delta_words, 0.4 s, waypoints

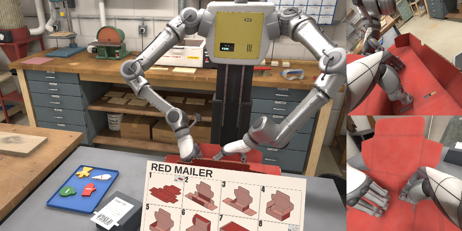R 120 689 946, 58 81 -3, -19 10 -98, 0, tips 17 42 135, 18 55 135, 7 47 80, -11 44 71. L 233 711 977, -1 100 0, 98 1 -21, 86, tips 10 1 133, 25 -101 135, 6 -101 134, -12 -102 131. Base. Camera 1568, 0 43 90, 100 1 0

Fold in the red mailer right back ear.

R right 1 up 2 near 7 tipaway 0t500504499i500501500m500500500r500500500 L right 2 down 11 near 1 cw 1 close 2t500497501i500501500m500500501r500500500
